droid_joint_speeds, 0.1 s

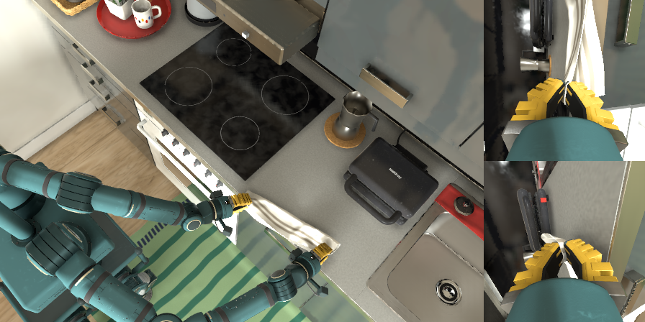R joints -95 -77 -96 69 117 -17 48, 618 -681 940, 93 -10 -36, -37 -10 -92, 1. L joints -71 88 -30 71 60 -33 69, 565 -396 935, 89 -37 -26, -23 10 -97, 0. Torso joints 105. Camera 170 -710 2226, 34 30 -89, 71 -71 3

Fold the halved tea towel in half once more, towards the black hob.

[-0.04, -0.01, 0.01, -0.05, 0.00, -0.01, -0.01, 0.97, 0.15, -0.23, -0.06, -0.14, 0.17, 0.58, -0.43, 1.00, 0.000]
